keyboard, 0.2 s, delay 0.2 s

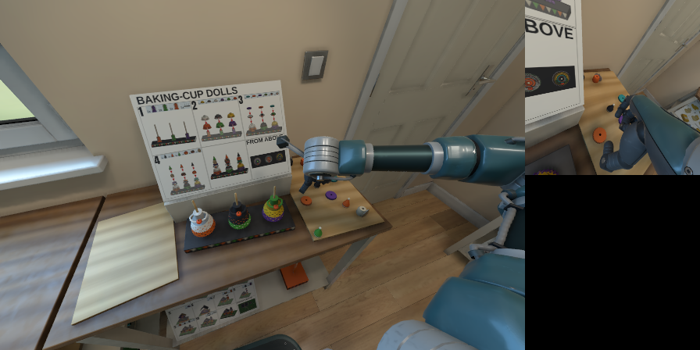R 146 410 394, -13 99 9, 61 0 80, 30, tips 16 16 107, 16 78 107, 6 44 74, -10 40 66, -21 39 60. Base. Head -14 43. Camera 1283, 0 68 73, 100 0 0

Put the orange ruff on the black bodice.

> d3 f23 w1 q2
